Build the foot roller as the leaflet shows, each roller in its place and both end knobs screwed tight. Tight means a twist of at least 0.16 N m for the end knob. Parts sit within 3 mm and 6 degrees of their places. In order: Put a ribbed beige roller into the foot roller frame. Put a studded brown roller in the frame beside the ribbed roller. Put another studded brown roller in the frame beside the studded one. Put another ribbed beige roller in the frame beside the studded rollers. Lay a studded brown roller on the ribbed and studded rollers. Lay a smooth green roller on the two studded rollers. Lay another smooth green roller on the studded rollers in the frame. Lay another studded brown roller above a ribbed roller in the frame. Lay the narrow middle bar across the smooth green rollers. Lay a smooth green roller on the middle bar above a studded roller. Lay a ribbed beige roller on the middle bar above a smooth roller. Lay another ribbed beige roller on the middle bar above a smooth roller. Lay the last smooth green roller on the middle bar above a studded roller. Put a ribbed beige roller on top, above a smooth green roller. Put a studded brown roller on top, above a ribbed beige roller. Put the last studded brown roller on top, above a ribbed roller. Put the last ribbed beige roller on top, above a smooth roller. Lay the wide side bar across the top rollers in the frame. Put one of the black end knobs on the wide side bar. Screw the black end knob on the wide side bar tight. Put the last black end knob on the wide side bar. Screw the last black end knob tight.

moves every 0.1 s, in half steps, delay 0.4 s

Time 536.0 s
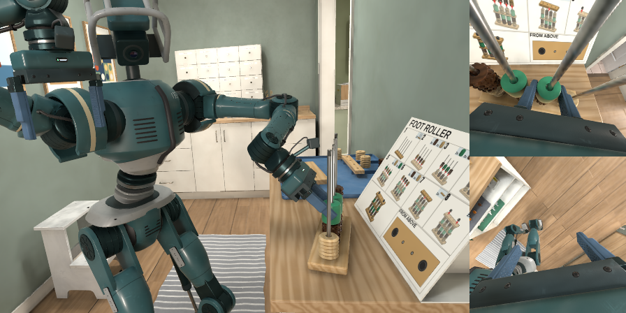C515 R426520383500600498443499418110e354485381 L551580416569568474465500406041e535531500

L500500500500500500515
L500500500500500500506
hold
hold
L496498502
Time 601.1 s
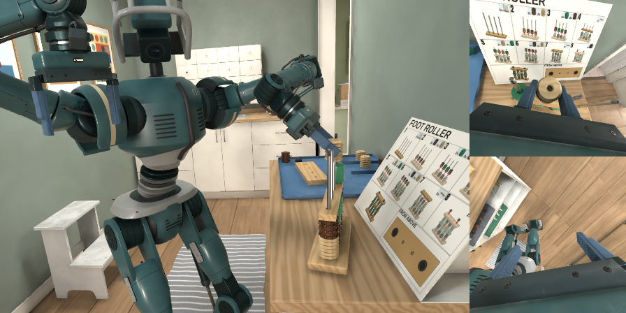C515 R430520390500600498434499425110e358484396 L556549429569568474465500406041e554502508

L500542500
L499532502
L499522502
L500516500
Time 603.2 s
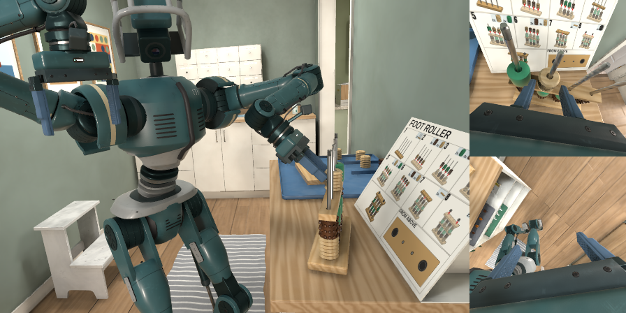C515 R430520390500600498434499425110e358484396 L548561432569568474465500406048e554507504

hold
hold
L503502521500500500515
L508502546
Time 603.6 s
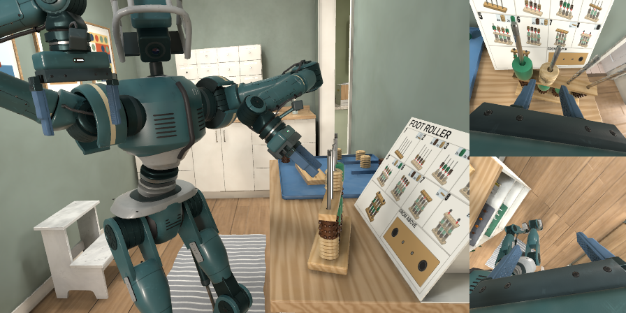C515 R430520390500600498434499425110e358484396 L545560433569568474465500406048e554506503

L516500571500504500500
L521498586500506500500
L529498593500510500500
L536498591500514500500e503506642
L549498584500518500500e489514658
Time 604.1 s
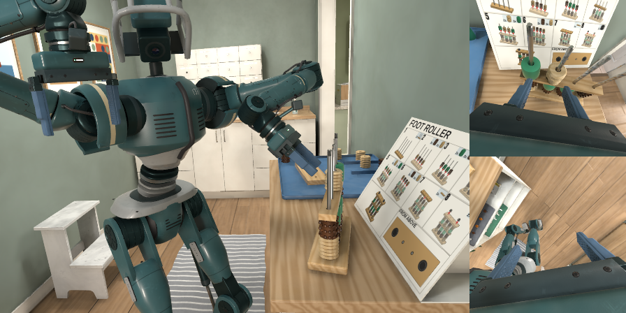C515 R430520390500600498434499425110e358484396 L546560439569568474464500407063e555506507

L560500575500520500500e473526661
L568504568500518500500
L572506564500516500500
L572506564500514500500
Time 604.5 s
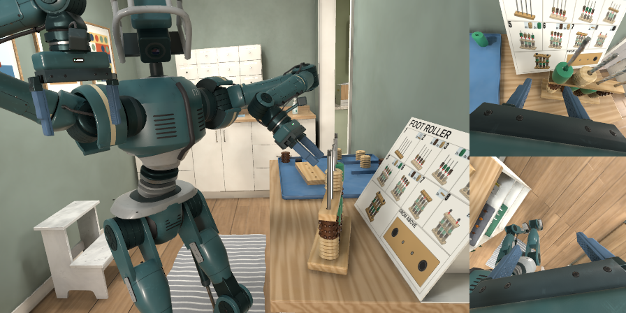C515 R430520390500600498434499425110e358485396 L555560460565568466455500411063e558508540

L569504570501512498500
L567502576501508498500
L566502577500506500500
L563508580
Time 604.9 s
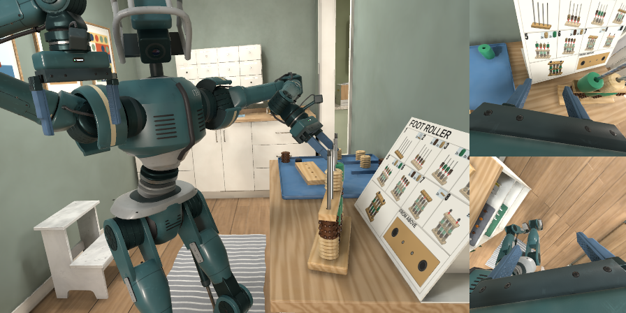C515 R430520390500600498434499425110e358484396 L567560472561568459445499417063e551514563

L559512582500502500500
L554514585
L551512585e442530537
L550510587e448530530
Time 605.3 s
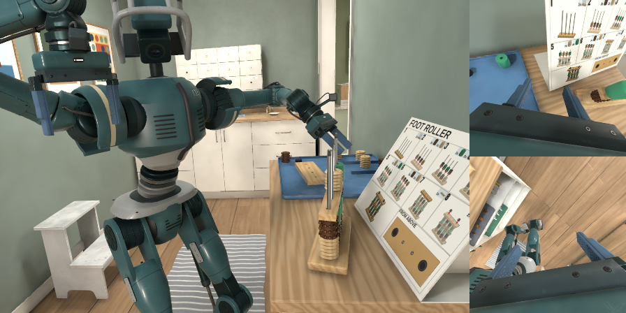C515 R430520390500600498434499425110e358484396 L582561487559568456440500420063e537524583

L548506586e456522523
L546510591501498498500e459516520
L544508590e463514516
L544510590500496500500e470512511
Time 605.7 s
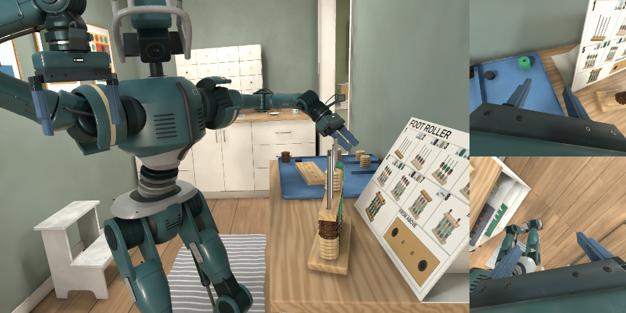C515 R430519390500600498434499425110e358484396 L593564505558568455440499420063e524530593

L544514590e478510507
L544516590e485508505
L544516590501496498500e492506503
L544518590e497506500
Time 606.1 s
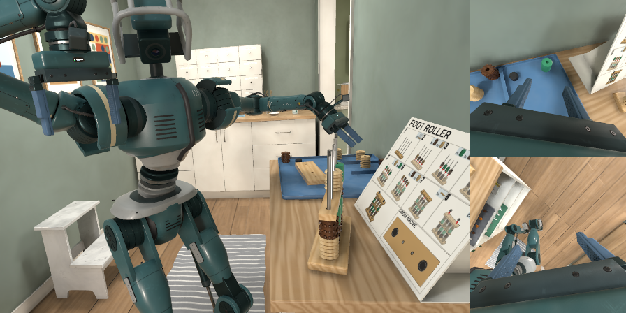C515 R430519390500600498434499425110e358484396 L604566526559568456441500419063e514534598

L544524590500496500500e503506497
L546530591500496500500e510506495
L547536587500496500500e516506493
L538536572e519506490
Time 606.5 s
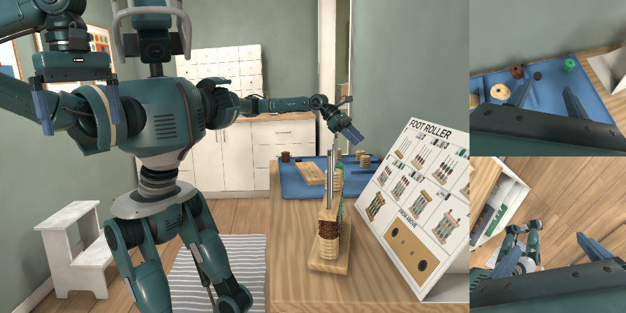C515 R430520390500600498434499425110e358484396 L613569545560568458442500418063e512536599

L533536554501496498500e519502490
L522536532e518500491
L515534516e514502493
L509518505
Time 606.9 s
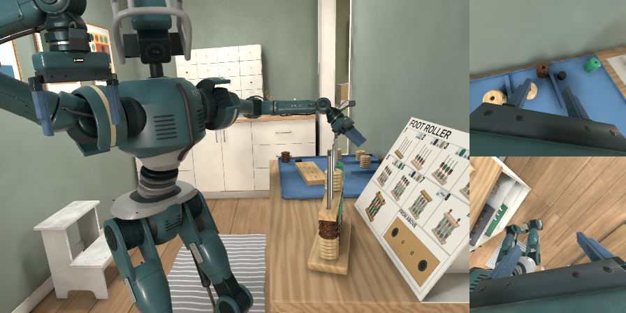C515 R430520390500600498434499425110e358485396 L622575561561568458444499417063e514537598

hold
hold
hold
L503510497500500500503
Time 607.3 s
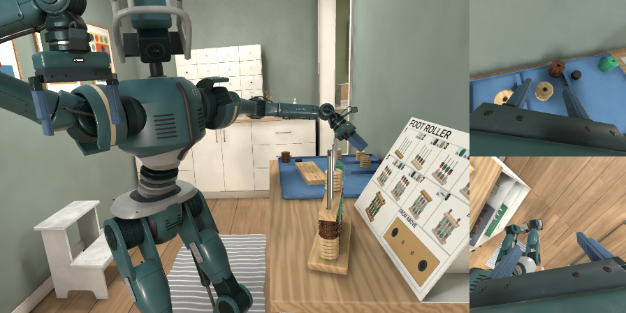C515 R430520390500600498434499425110e358484396 L626582567562567460445500416063e517537596

L505520497
L507528495500500500496
L507534495
L508538497
L508536497
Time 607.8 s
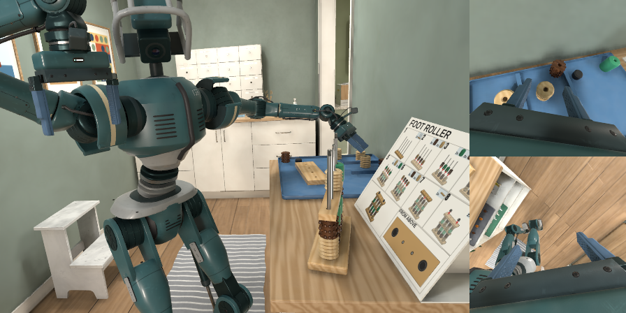C515 R430520390500600498434499425110e358484396 L626584567562567460445500416066e519537596

L505530497
L503522497
L503514500
L503508500
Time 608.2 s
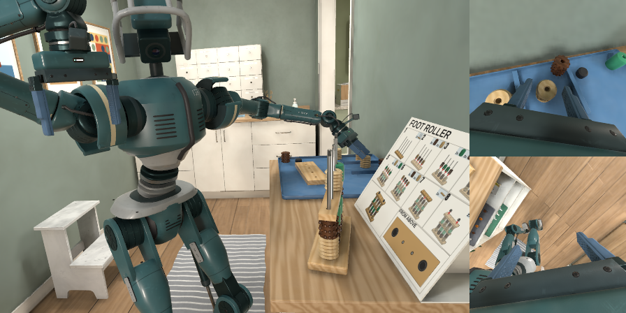C515 R430520390500600498434499425110e358484396 L628591566562568460445500416060e522537594

L500504500
hold
L500502500500500500460
L500500500500500500460
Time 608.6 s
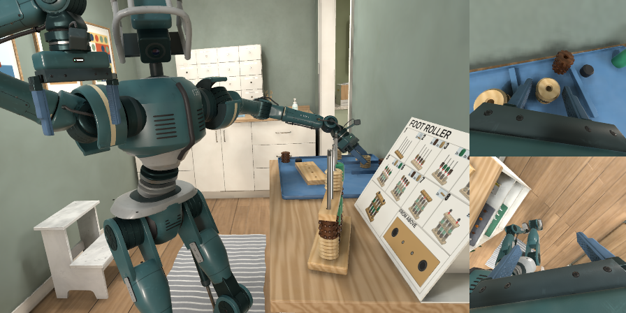C515 R430520390500600498434499425110e358484396 L629595565562567460445500416060e523538593

L500500500500500500460
L500500500500500500460
L500500500502500501460
hold
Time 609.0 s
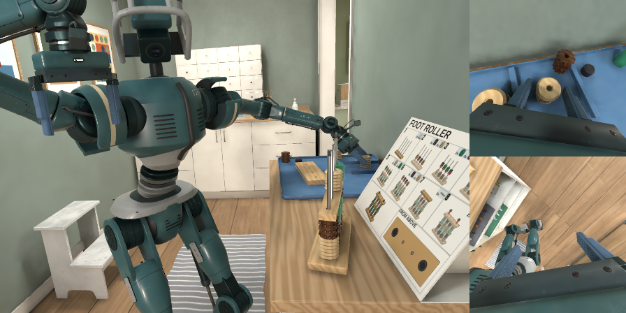C515 R430520390500600498434499425110e358484396 L629596565562567460445500416054e523538593

L500500500500500500500
hold
hold
L498488499e496504502
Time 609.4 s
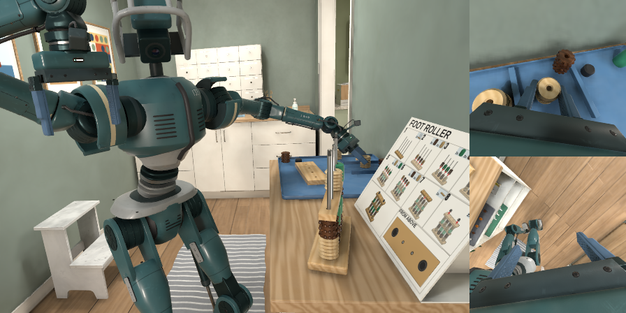C515 R430520390500600498434499425110e358484396 L629596565562568460445500416041e523537593

L497472497e490500505
L495452490e487494510
L489440482e484490513
L483426467e481490513
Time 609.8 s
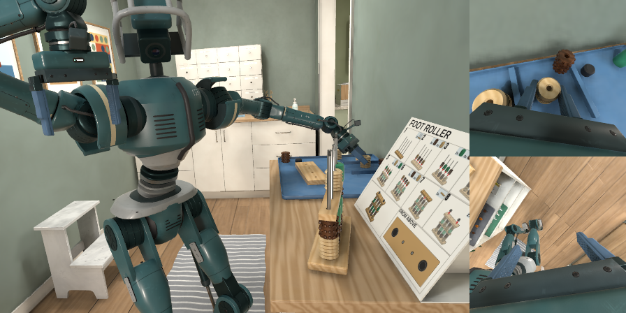C515 R430520390500600498434499425110e358484396 L629596565562568460445500416041e523537593

L481416455500502500500e482490511
L476416442
L469424437
L469430432
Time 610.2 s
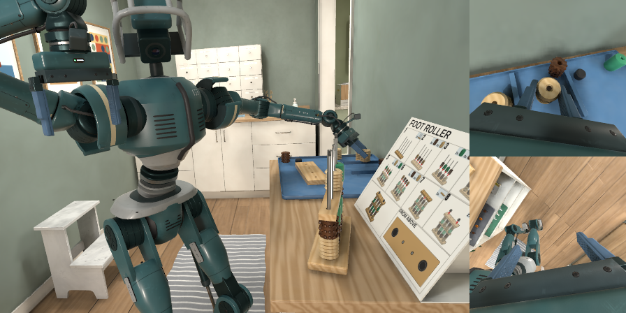C515 R430520390500600498434499425110e358484396 L627585563562568460445500416041e519536595

L467436430499502502500
L467442427e505498497
L464446425e510500495
L461448422
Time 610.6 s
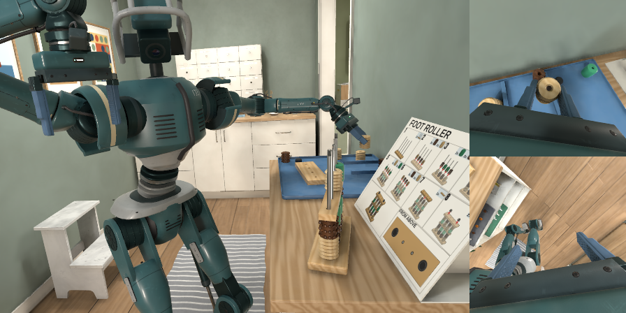C515 R430520390500600498434499425110e358484396 L621568551562568460445501417041e517534597

L458454422500502500500
L458454422
L458456422
L456458423
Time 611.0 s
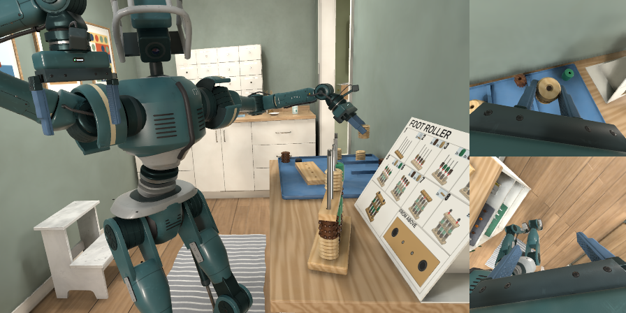C515 R430520390500600498434499425110e358484396 L614556535561568459444500417041e518533597

L451458419500498500500
L450462420
L450466423500498500500
L448468422500498500500
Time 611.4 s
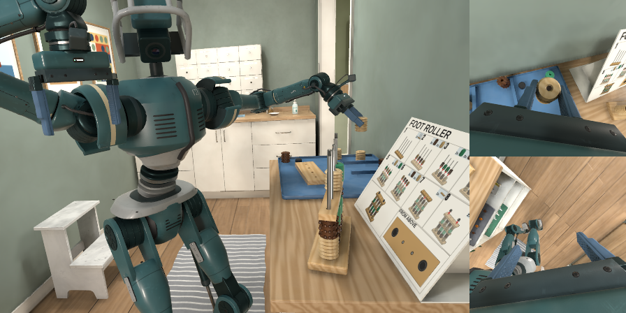C515 R430520390500600498434499425110e358484396 L606548522561568459444500417041e521530595

L447470421500496500500
L448474422
L451476422499496502500
L452478420499496502500e552456436
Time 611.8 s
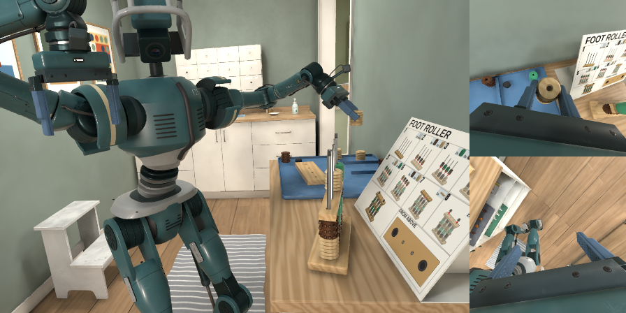C515 R430520390500600498434499425110e358484396 L594539503562568460445500416041e532524588

L449476418500496500500
L449474418501494498500
L448478416500494500500
L451482416500494500500
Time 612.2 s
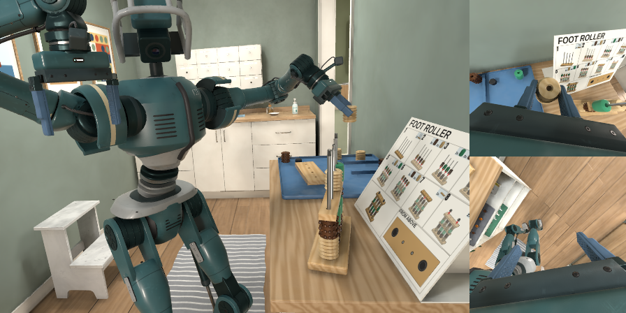C515 R430520390500600498434499425110e358484396 L584533487562568461448500415041e543517577

L454482416499494502500
L456484416499492502500e520448393
L458486414500492500500e510448390
L460490411498492499500
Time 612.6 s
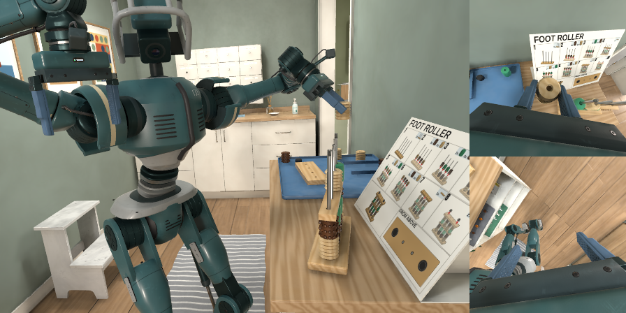C515 R430520390500600498434499425110e358484396 L573529469564568464451500413041e552506558

L462496409498492499500
L466502408500492500500
L467508409500492500500
L470516409500494500500
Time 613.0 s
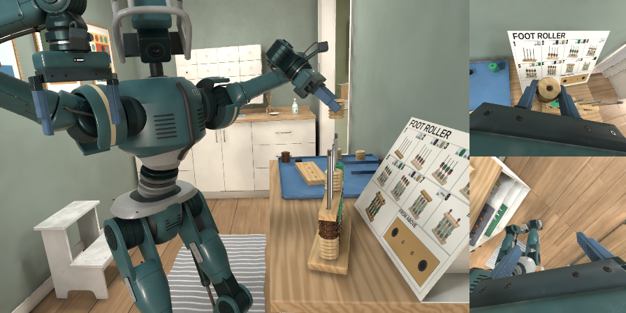C515 R430520390500600498434499425110e358484396 L565526454566568468456500410041e555498541

L470526412498496499500e475496403
L475530424498496499500
L481530442
L489524464
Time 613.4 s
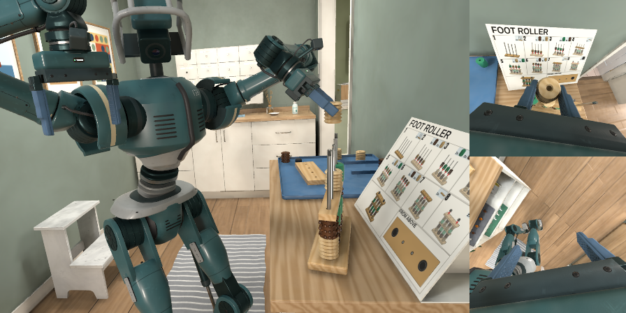C515 R430520390500600498434499425110e358484397 L556526432568568473462500407041e552493511

L494516479
L498512490
L497508495
hold
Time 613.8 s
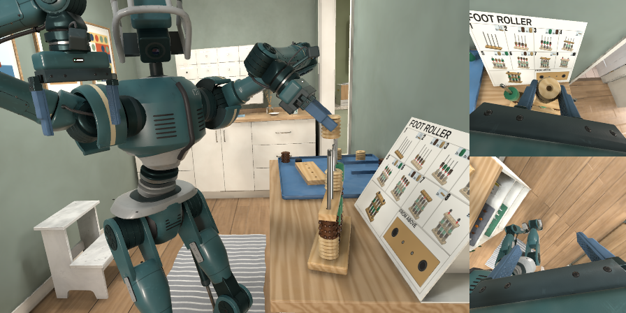C515 R430520390500600498434499425110e358484396 L551532418569568474465500406041e548494498

hold
hold
L503502500
L506504500
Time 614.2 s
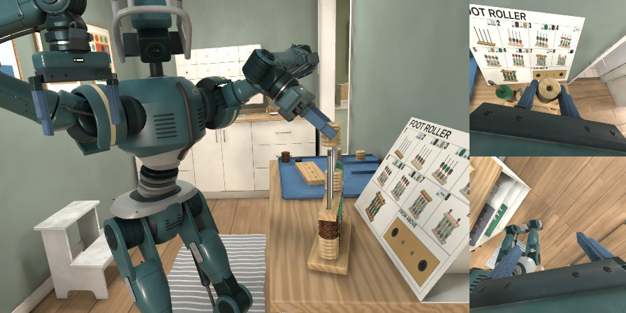C515 R430520390500600498434499425110e358484396 L550535415569567474464500407041e547495496

L506506500
L503508500
L502508501
L499510502
L499510502
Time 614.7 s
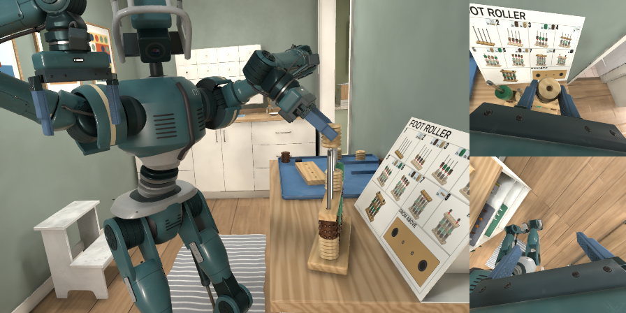C515 R430520390500600498434499425110e358484396 L551535415569568474464500407041e547495496

L500510500
L501508498
L501510498
L500512500
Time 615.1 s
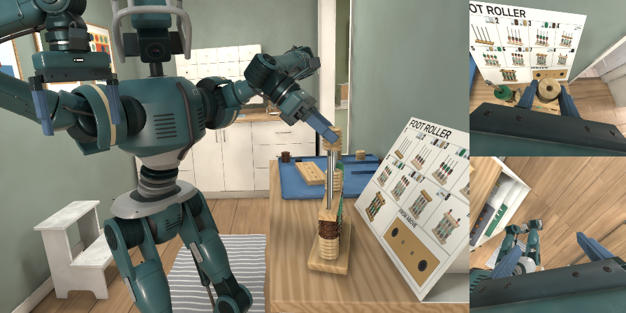C515 R430520390500600498434499425110e358484396 L551537416569567474464500407041e548496496

L502512501
L502510501
L502510501
L502510501
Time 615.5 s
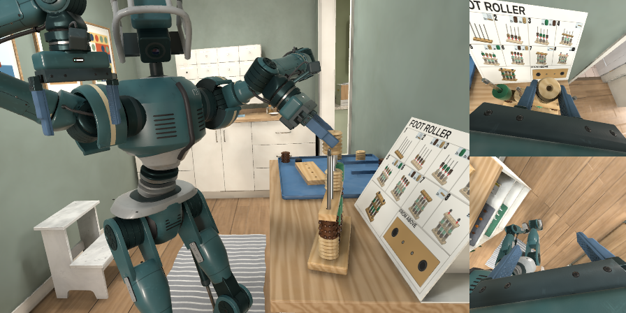C515 R430520390500600498434499425110e358484396 L551539415569568474464500407041e548497496

hold
hold
hold
L499510502
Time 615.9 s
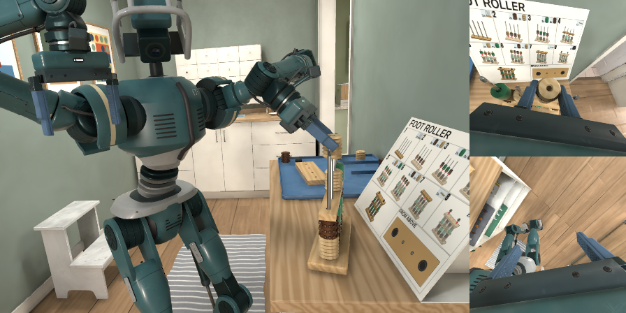C515 R430520390500600498434499425110e358484396 L551541416569567473464500407041e548498496

L499520502
L501534498
L503542497
L503548497
L501552498
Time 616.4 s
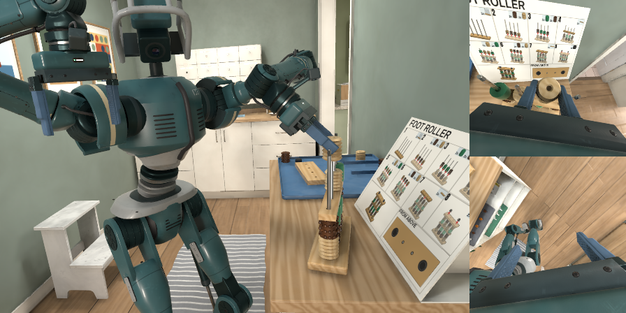C515 R430520390500600498434499425110e358484396 L551543416569567473464500407041e549499496

L502552501
L502548501e501518493
L500542500
L498532499
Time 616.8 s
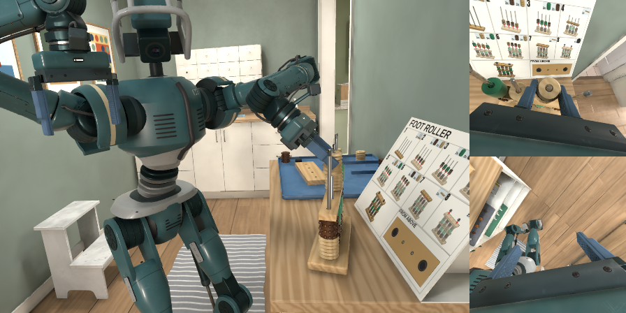C515 R430520390500600498434499425110e358484396 L551553415569568474464500407041e549504494

L498524499
L498516499
hold
L500502500
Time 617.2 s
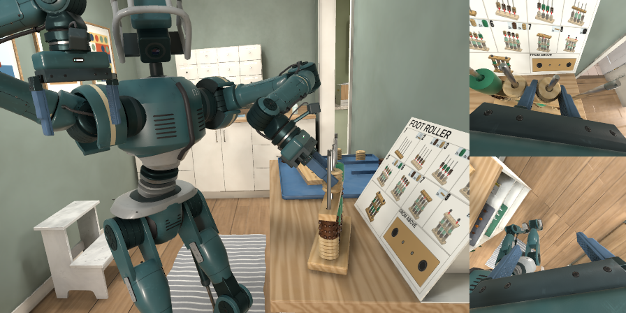C515 R430520390500600498434499425110e358484396 L551562415569567474464500407041e550508493

hold
hold
L500500500500500500514
L500500500500500500507
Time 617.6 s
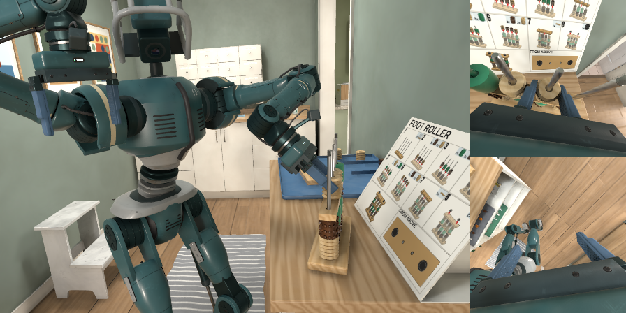C515 R430520390500600498434499425110e358484396 L551564415569567474464500407041e550509492

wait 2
L496498502
L489496504
L478490507
L467484514
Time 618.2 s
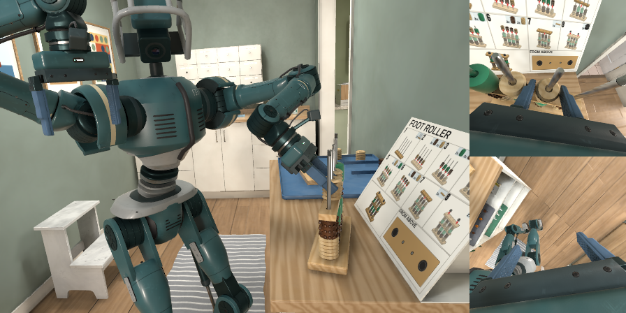C515 R430520390500600498434499425110e358484396 L551564415569567474464500407048e550509492

L460478519
L456476521
L464482517
L482490509
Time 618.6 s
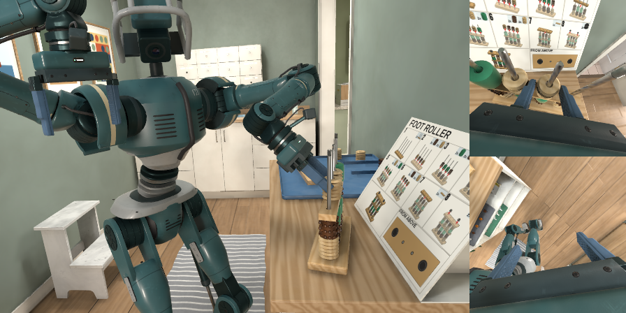C515 R430520390500600498434499425110e358484396 L547562417569567474464500407048e549508492

hold
hold
hold
L503502518500500500515
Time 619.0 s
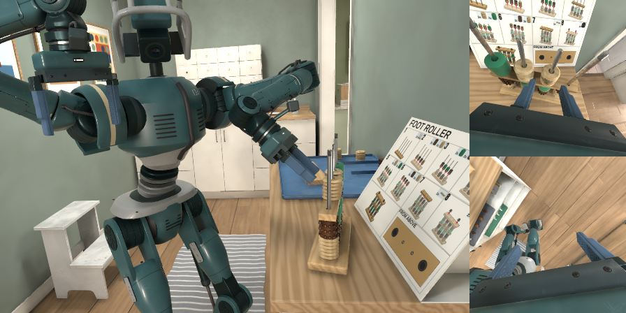C515 R430520390500600498434499425110e358484396 L540558420569567474464500407048e549506491

L507502541
L512500566e523490556
L515500581502502501500e526488572
L520502591502504501500e530494588
L527502591500506500500e529500601
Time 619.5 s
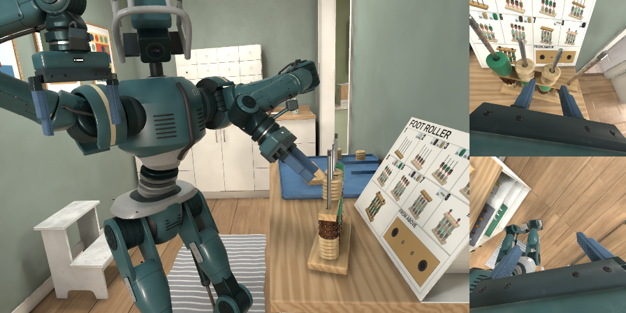C515 R430520390500600498434499425110e358484396 L541559423569567474464500407055e550506495

L535502588500510500500e522504613
L541500585500512500500e514508628
L548498583500512500500e504514640
L552500578502514501500e492522645
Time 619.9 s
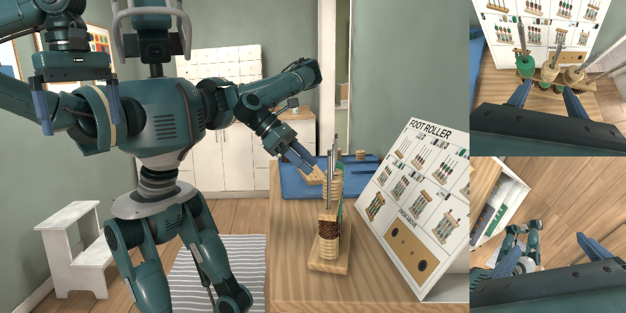C515 R430520390500600498434499425110e358484396 L544559440568568472462500407063e556504512

L558504573503516500500e478532649
L564508570501516498500e463540645
L569508567500514500500e451544634
L570506562500514500500
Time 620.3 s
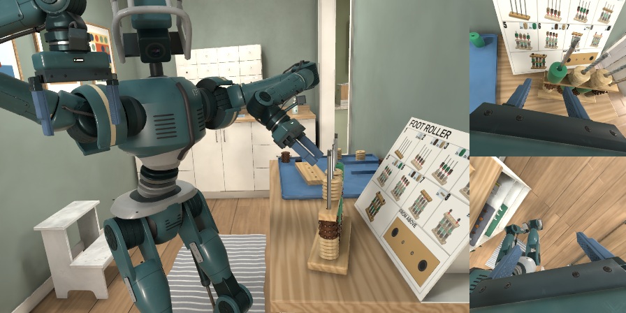C515 R430520390500600498434499425110e358484396 L554559457565568466454499411063e557507541

L575508556500512500500
L582506552500512500500
L586508547500512500500
L589510544500510500500
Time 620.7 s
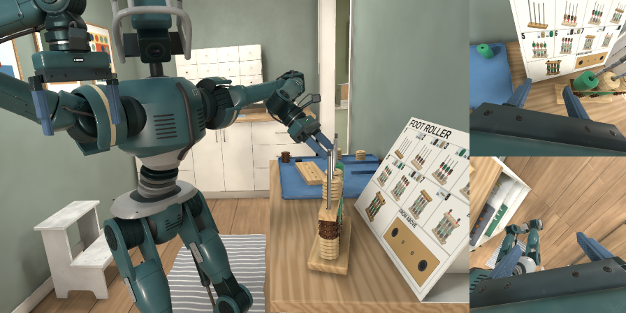C515 R430520390500600498434499425110e358484396 L567560471561568459444500417063e548516569

L587514543500508500500
L586516541501508498500
L583516542500508497500
L581518543498508499500
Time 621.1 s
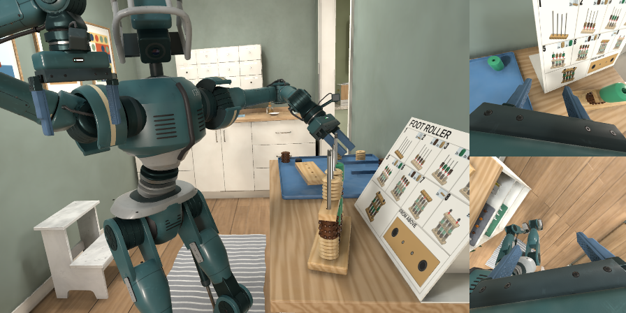C515 R430520390500600498434499425110e358484396 L585562482557568454437500422063e539522581

L579524543500508500500
L579532543500506500500
L576538546501506498500
L569542548501506498500
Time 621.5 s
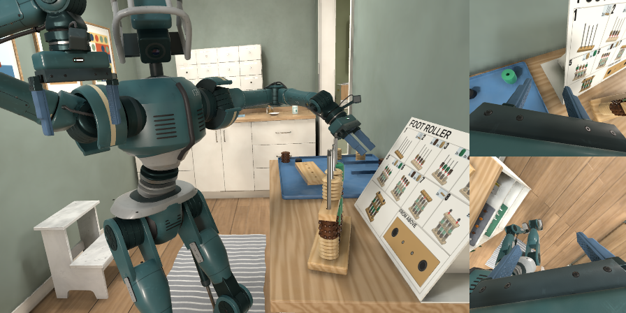C515 R430520390500600498434499425110e358484396 L603565490554568451433500426063e537524583

L558544539
L546546526500502500500
L528542513500502500500
L513534506e512496486
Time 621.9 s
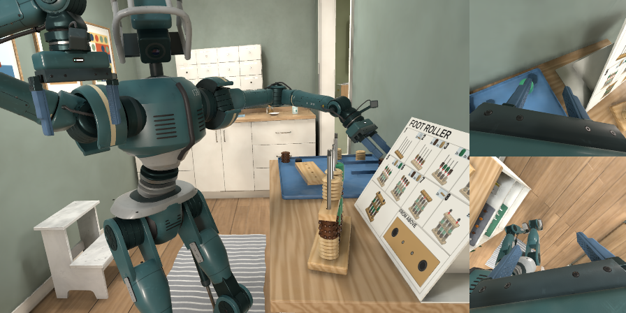C515 R430520390500600498434499425110e358484396 L617571498552568448430500429063e539523582

L503520503e506496492
Le503498497
hold
hold
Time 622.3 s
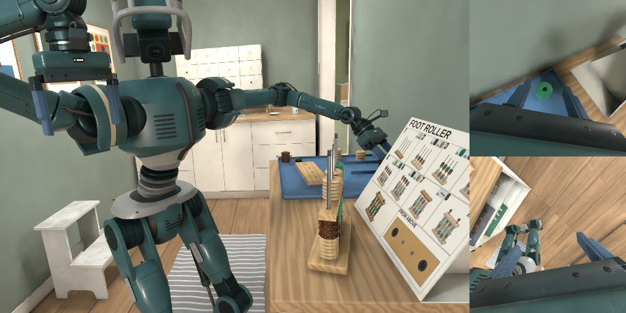C515 R430520390500600498434499425110e358484396 L627581505551568447428500431063e542523578

L503510497500500500503
L502520494
L504532493500500500496
L505534494
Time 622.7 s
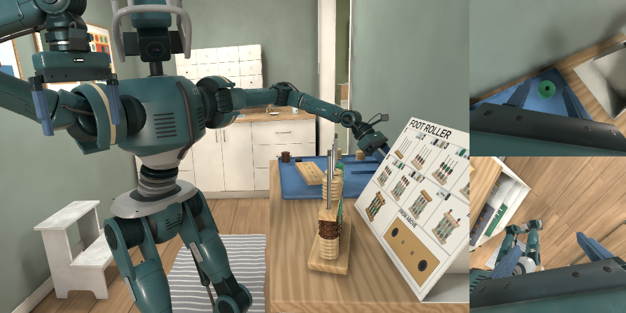C515 R430520390500600498434499425110e358484396 L627583505551568447428500431063e543523577

L507538495
L507536495
Re502500501 L506532492e514500480
L505524494
